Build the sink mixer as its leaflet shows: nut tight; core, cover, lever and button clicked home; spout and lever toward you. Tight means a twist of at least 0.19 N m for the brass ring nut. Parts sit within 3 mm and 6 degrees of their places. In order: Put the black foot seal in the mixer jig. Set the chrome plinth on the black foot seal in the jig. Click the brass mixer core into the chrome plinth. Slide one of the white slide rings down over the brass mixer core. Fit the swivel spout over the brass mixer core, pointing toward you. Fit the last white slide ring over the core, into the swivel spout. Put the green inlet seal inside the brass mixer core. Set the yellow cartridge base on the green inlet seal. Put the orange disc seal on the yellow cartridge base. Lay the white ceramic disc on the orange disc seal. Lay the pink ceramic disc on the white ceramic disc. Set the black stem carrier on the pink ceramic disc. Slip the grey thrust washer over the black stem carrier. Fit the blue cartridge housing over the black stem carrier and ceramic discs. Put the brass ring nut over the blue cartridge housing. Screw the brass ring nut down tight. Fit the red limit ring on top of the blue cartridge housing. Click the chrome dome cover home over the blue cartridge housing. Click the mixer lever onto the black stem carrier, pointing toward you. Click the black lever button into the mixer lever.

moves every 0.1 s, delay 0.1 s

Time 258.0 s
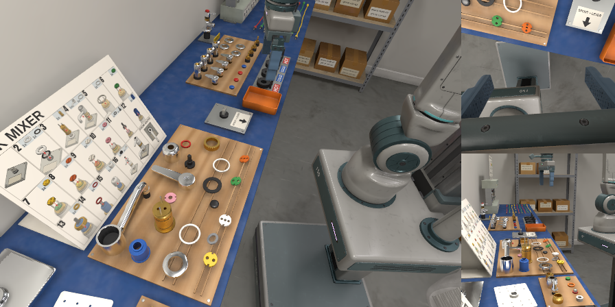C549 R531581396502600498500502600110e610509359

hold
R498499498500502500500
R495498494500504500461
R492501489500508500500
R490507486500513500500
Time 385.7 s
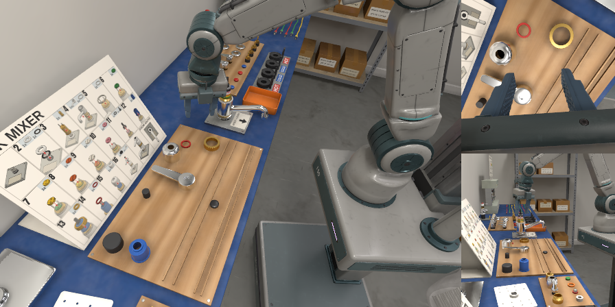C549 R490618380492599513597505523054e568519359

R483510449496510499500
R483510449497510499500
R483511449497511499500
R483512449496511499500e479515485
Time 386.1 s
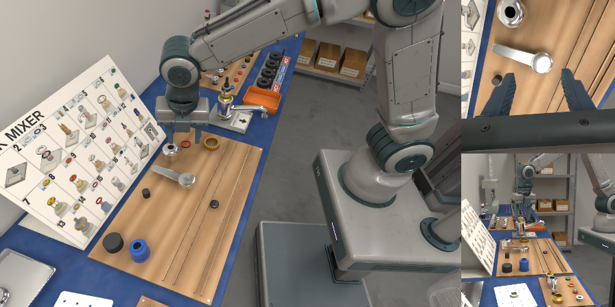C549 R483621361495599510600504509054e561523354

R482513449496510500500e479517485
R482513450497510500500
R483515450497510500500
R483516450496511500500
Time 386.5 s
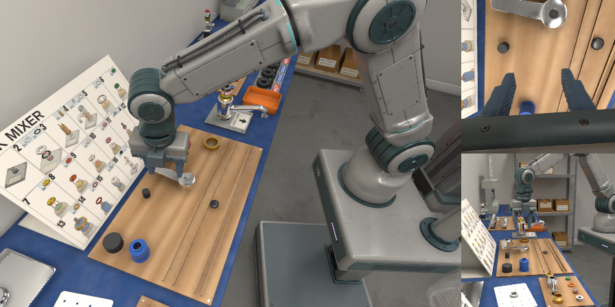C549 R475627338498600505600503493054e552531346

R483518452496511500500
R484521453496510500500
R486524456497509500500
R488524463498507501500
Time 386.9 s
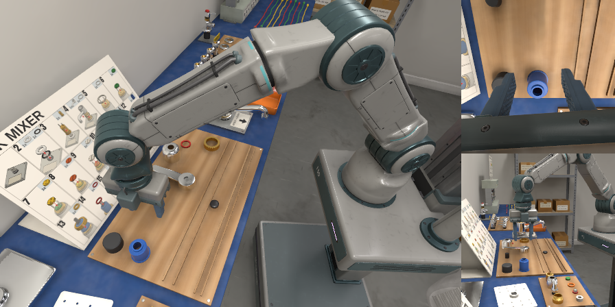C549 R467634317499600501597501477054e543541337

R492521477498504501500
R496517489
R498513497
R500508499
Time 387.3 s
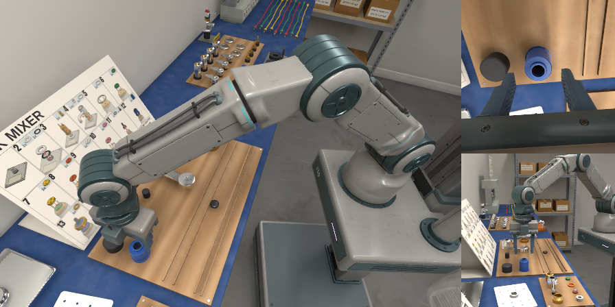C549 R463644306498600498595501470054e538549331

R500504500
hold
hold
hold
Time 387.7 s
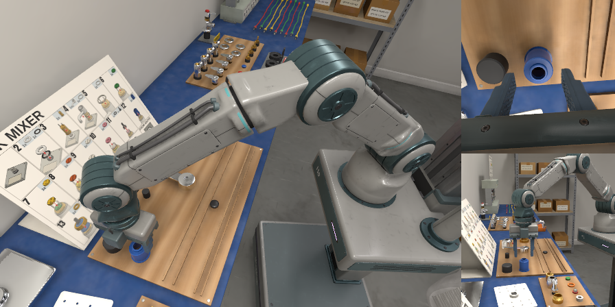C549 R462646305498600498595501470054e537550331

R501508501
R501516501500501500500
R501520500
R500519500
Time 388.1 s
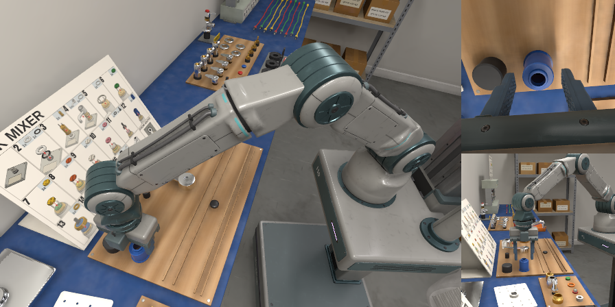C549 R463650306498600498595501469054e536552331

R500517500
R500512500
R500507500
R501505500
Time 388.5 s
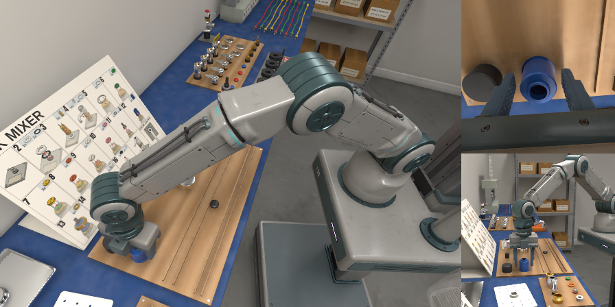C549 R463657305498600498595501469054e535555330

R500503501
hold
R500500500500500500478
hold
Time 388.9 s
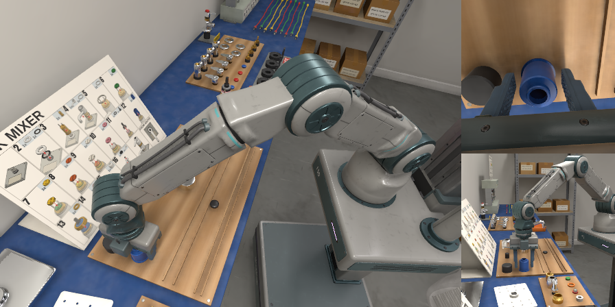C549 R463658306498600498595501469049e534555330

hold
hold
R500498500
R500491500
R501482502500500500490
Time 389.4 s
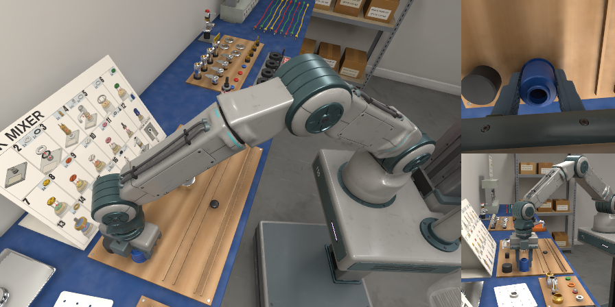C549 R463657305498600498595501469038e534555330

R504472511
R507466523
R511466535
R515470542e517469526
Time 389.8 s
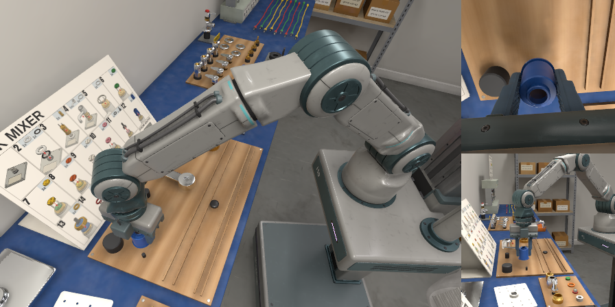C549 R465645312498600498595502469038e538548333

R516474547e518471528
R516477549e518475526
R516480549
R516481549
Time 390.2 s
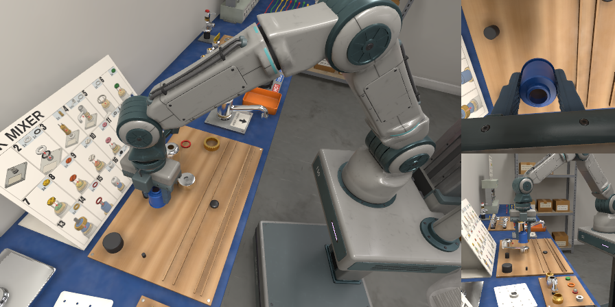C549 R472634332498600498595502469038e547535344

R516481550
R516482550
R516484550
R517485550
